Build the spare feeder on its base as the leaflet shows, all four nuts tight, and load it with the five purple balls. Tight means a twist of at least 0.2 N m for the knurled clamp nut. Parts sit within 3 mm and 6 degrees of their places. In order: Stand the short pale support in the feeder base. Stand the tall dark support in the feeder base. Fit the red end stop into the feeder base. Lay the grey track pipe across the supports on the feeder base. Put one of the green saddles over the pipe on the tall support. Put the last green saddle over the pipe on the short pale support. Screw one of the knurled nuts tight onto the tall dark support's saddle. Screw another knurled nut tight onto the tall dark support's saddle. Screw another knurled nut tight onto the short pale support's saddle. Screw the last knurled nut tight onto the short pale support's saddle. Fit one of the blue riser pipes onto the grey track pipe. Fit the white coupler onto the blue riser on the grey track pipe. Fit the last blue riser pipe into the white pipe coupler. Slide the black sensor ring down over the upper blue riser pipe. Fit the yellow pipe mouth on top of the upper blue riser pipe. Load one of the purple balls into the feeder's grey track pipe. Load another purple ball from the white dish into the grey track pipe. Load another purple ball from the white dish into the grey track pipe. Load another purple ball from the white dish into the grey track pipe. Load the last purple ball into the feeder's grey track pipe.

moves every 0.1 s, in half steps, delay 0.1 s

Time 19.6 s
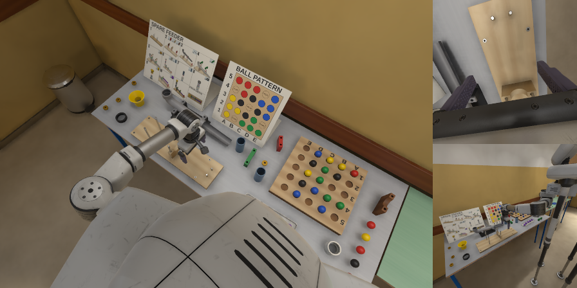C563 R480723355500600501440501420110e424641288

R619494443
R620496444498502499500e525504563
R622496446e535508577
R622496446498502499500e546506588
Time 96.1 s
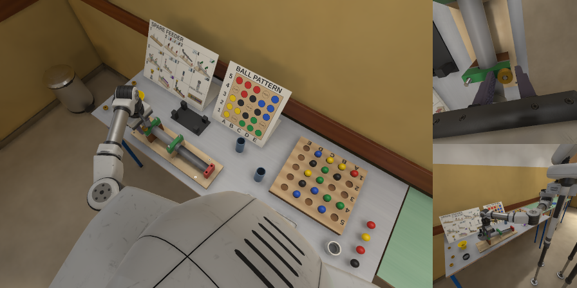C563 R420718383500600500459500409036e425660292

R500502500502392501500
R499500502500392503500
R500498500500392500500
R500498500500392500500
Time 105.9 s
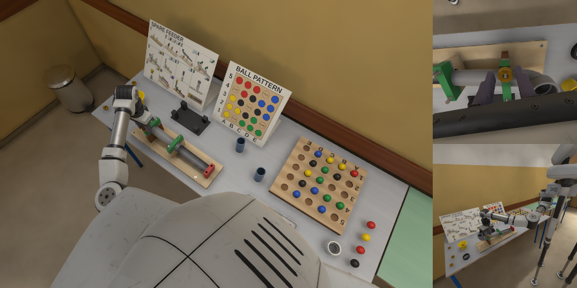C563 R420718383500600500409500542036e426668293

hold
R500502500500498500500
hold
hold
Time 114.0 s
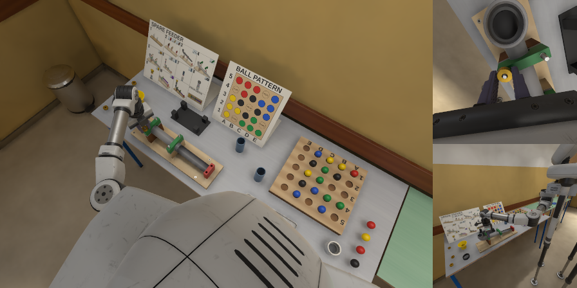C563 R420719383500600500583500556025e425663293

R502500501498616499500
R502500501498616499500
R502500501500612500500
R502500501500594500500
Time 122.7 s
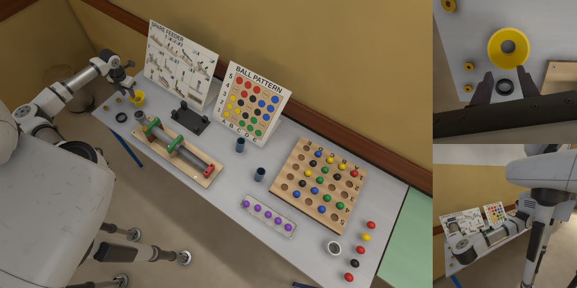C563 R386728439500600500593500463043e339666362

B501529500
B500527500
B500524500
B500520500
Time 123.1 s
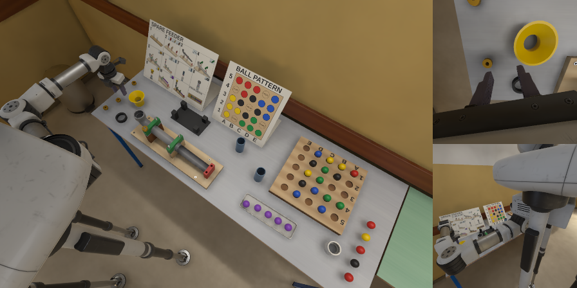C563 R376728443500600500593500463043e328666366

B501517500
B501514500
B500511500
B500507500
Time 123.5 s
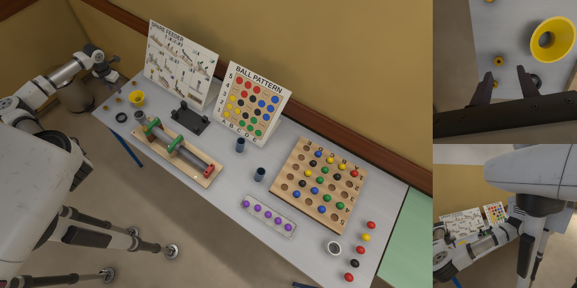C563 R370729446500600500593500463043e322666369

hold
hold
hold
hold
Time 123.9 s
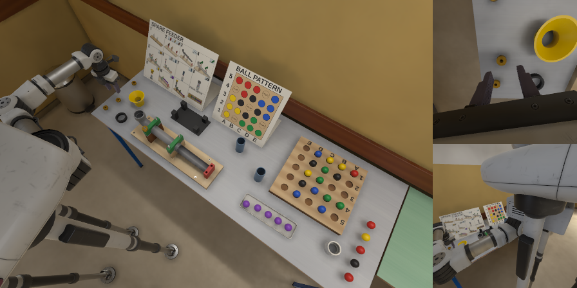C563 R370728446500600500593500463043e322666369

hold
R497514500
R494530500
R492552501
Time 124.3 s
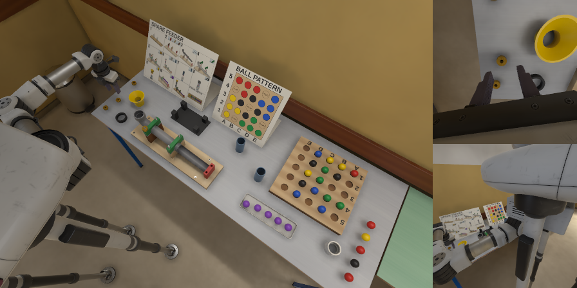C563 R369730446500600500593500463043e322667369

R490566502
R489570501
R494562500
R496548499500498500500
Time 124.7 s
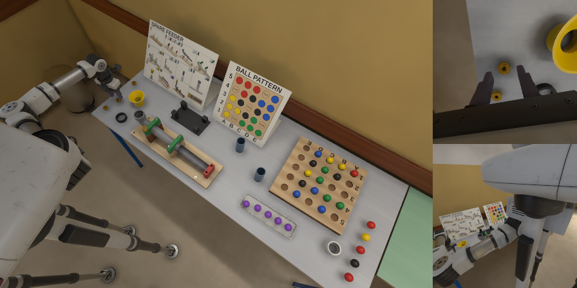C563 R367744446500600500593500463043e322672368

R500532500
R500516500
hold
hold
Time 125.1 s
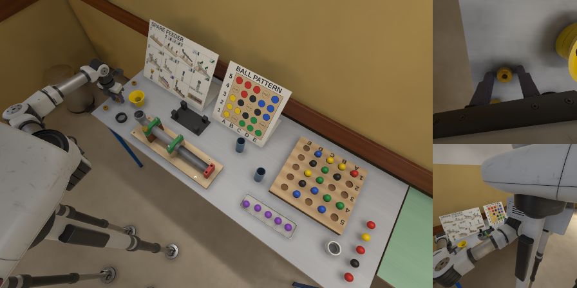C563 R367749446500600500593500464043e323676368

R500500500500500500460
R500500500500500500460
R500500500500500500460
hold
R499500502500500500463
hold
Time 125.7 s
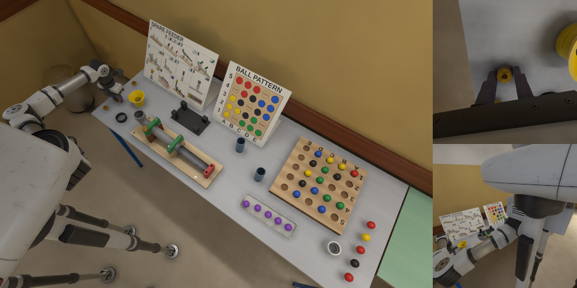C563 R367749446500600500593500464026e323676368

R500500500
hold
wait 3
R500482500
R501460498
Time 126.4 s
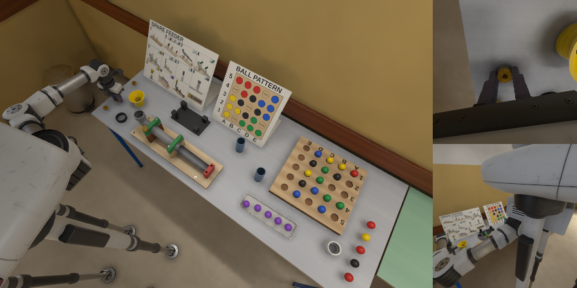C563 R367749446500600500593500464025e323675368

R511430491500494500500
R527410478500484500500
R547406463500472500500e490468497
R564416449500462500500
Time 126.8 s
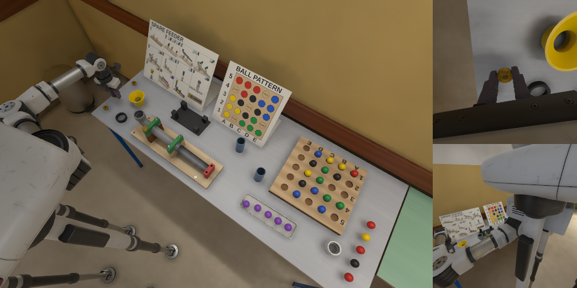C563 R371734443500600501596500471025e321668368

R574426440499456502500
R580434436498454499500
R584440435498452499500
R585446433498450499500
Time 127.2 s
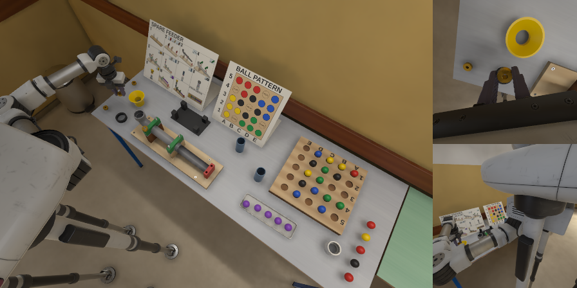C563 R387719431500600500600500502025e321663369

R588450430500448500500
R589456429500448500500
R589462429498448499500
R591468430498448499500e545492543
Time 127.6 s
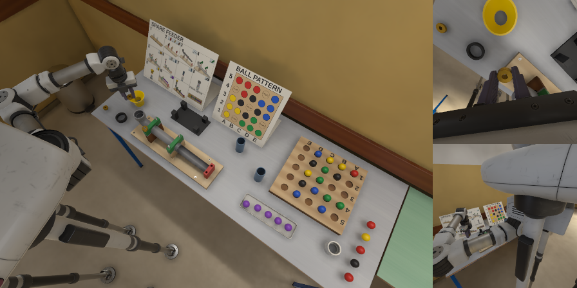C563 R405709416500600501592500539025e326659375

R592476428498446499500
R591482430500446500500
R580496436500452500500
R565506448498462499500
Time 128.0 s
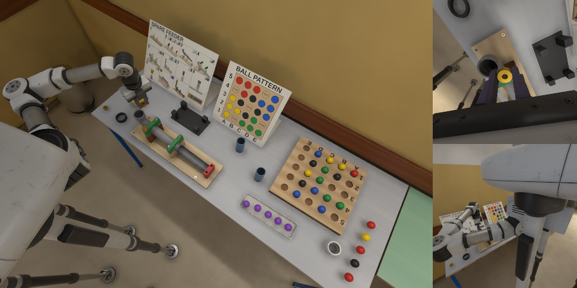C563 R424704401500600500571500570025e338657385

R541518467498476499500
R520522483500488500500
R507516495
hold
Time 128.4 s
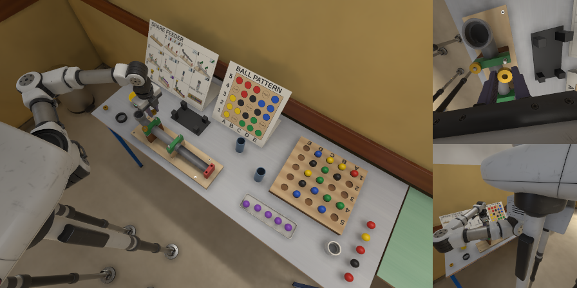C563 R432708395500600500560500580025e342658388

R500500500
hold
R500500500
R499504502
R499508502
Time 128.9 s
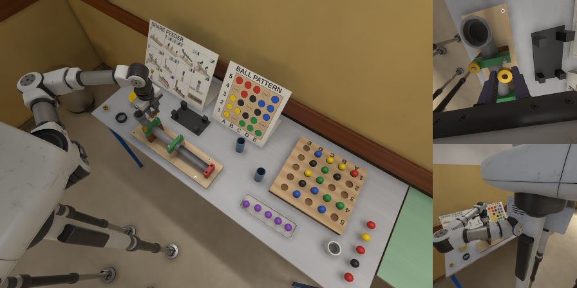C563 R432708395500600500560500580025e342659388

R497510503
R497512503
R497512503
R497512503
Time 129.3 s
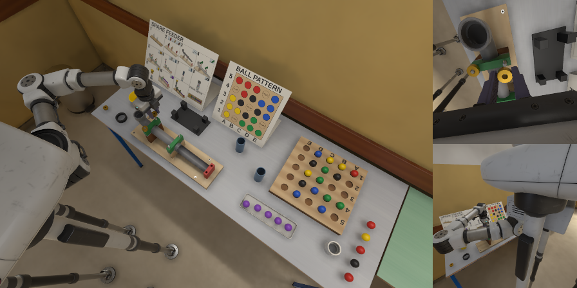C563 R431711396500600500560500580025e342660388

R497510503
R499510502
R499510502
R499512502
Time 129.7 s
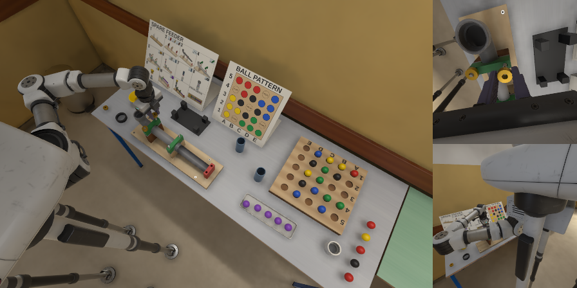C563 R431713396500600500560500580025e341661387

R499512502
R499512502
R500510500
R500510500
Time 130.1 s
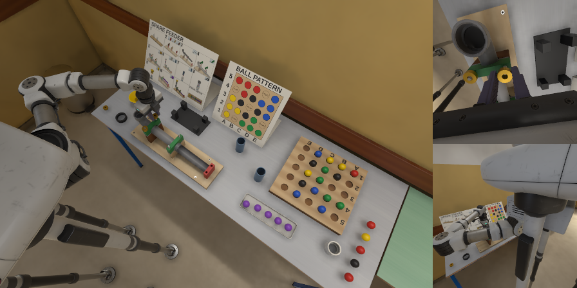C563 R431715397500600500560500580025e341662387

R500512500
R501514498
R501512498
R501510498
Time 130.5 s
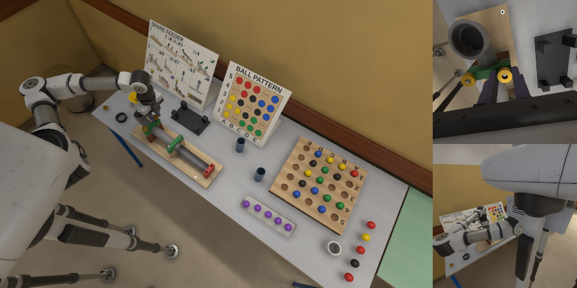C563 R430718397499600500560500580025e341663387

R501512498
R501512498
R500500500
R501500498
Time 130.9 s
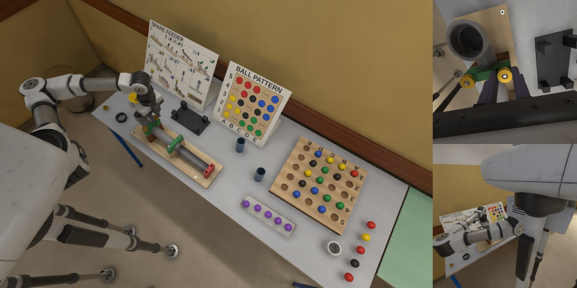C563 R430718397500600500560500580025e341663387

hold
hold
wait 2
R503500497498524499500
R503500497498554499500
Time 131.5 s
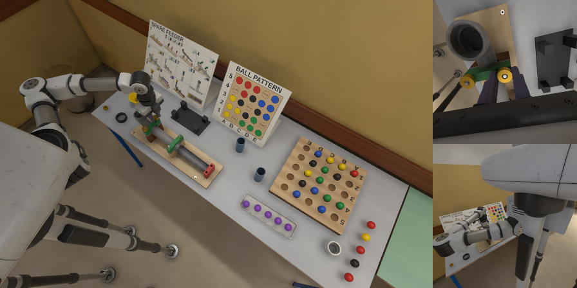C563 R430718397500600500561500579025e341663387

R503502497498584499500
R501502498500604500500
R501502498500614500500e504494501
R501502498499616502500
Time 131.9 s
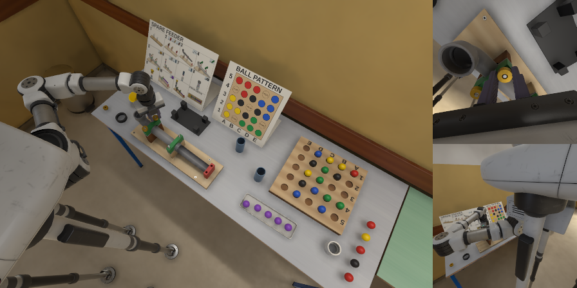C563 R430718397500600501596500529025e341661387

R503502497499616502500
R503502497499616502500e503494503
R503502497497616500500
R503502497497616500500
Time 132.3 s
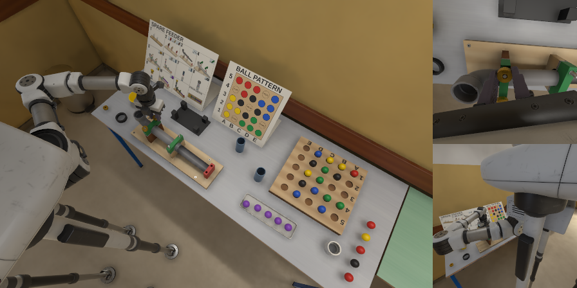C563 R430719397500600501591500458025e341659387

R503502497500616500500
R503502497500616500500e502492501
R503502497499616502500
R503502497499618502500
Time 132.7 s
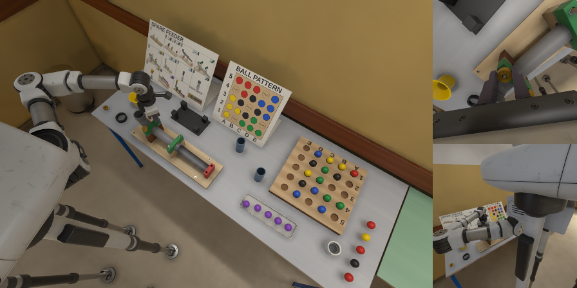C563 R430719397500600501521501402025e341657387

R503502497498618499500e503498500
R503502497498616499500
R503502497497616500500
R503502497499616502500e503494503
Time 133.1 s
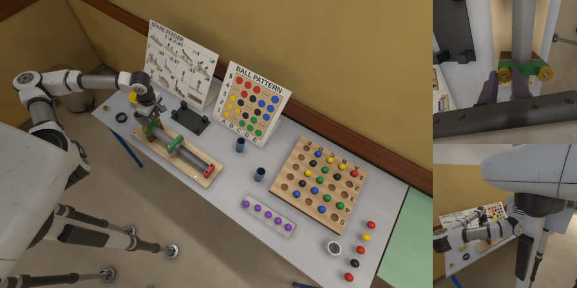C563 R430719397500600501441501419025e341655387

R503502497499616502500
R503502497497616500500
R503502497497618500500e503496503
R503502497500618500500
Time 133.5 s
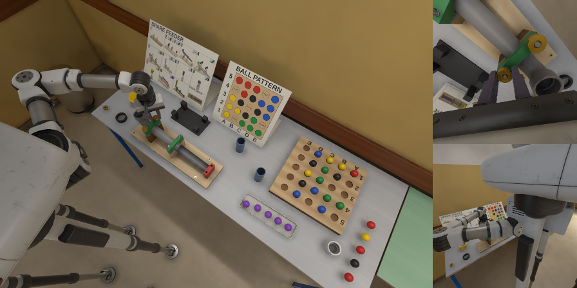C563 R430719397500600500401500489025e341654387

R503502497500616500500
R503502497499612502500e503498503
R503502497499596502500
R503502497500576500500
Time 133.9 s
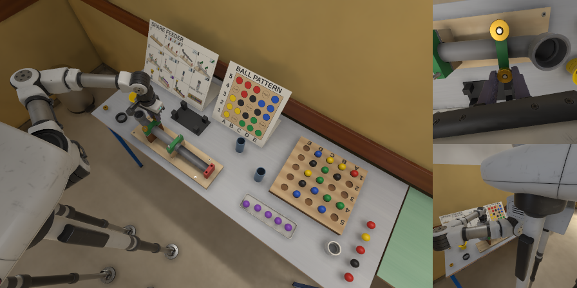C563 R430719397500600500423500564025e341653387

R503502497500566500500
R503502497499560502511
R503502497500540500500
R503502497500520500500
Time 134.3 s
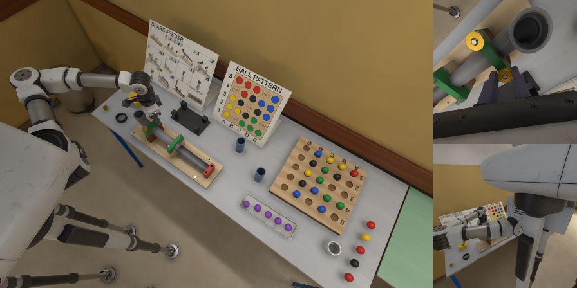C563 R430719397500600500459500591025e341652387

hold
hold
hold
hold
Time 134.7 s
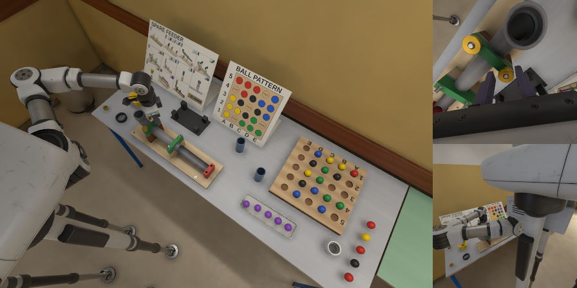C563 R431719397500600500463500593036e341652388

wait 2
R500500500500476500500e500508500
R500498500500448500500
R500498500500422500500
R499500502500404500500
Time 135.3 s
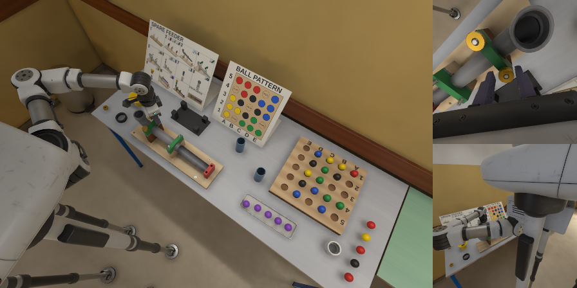C563 R431719397500600500442500581036e341653388

R500500500500394500500
R500500500500392500500
R500500500501392498500e500510500
R500500500501392498500
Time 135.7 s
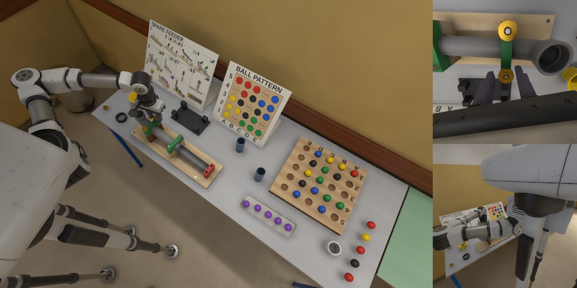C563 R431719397500600500402500519036e341654388

R500500500500392500500
R500498500500392500500
R500500500500392500500e496510499
R500500500500392500500
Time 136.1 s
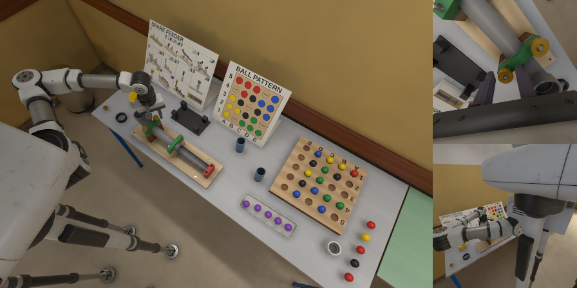C563 R431719397500600500417500444036e341655388

R500500500500392500500
R500500500501392498500
R500500500501392498500
R500500500500392500500e496512499
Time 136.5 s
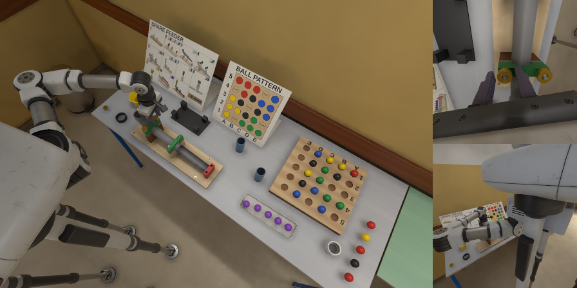C563 R431719397500600500481500402036e341656387

R500500500500392500500
R500500500500392500500
R500498500500392500500
R500500500500392500500e498512499
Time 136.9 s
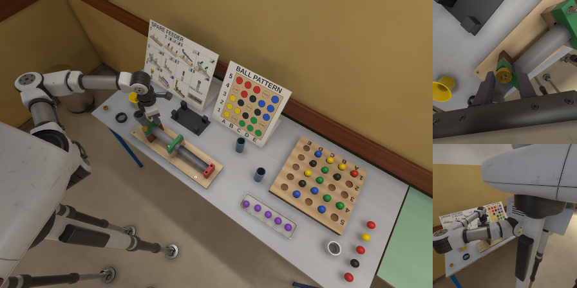C563 R431719397500600500547500412036e341658387

R502500501500392500500
R502500501500392500500
R500500500500392500500
R500500500500392500500
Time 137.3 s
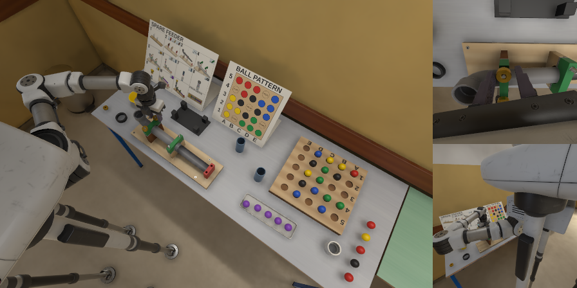C563 R431718397500600499598500480036e341660387

R500500500502392501500
R500500500502392501500e500512500
R500500500500392500500
R500500500500396500500
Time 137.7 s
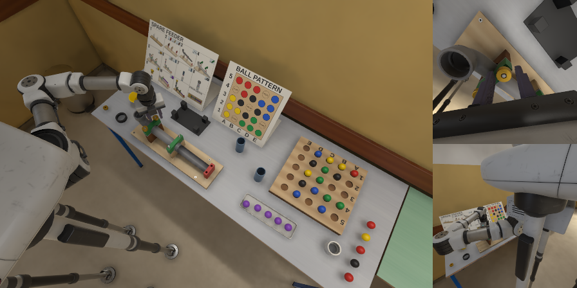C563 R431718397500600500583500555036e341662387

R500500500500412500500
R500500500500432500464
R500500500500460500500
R500500500500484500500
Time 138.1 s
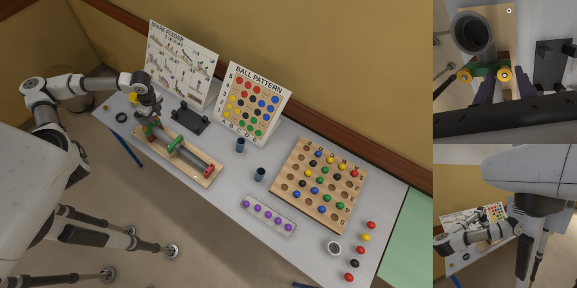C563 R431718397500600500539500592036e341663387

hold
hold
hold
hold
R500500500500524500500
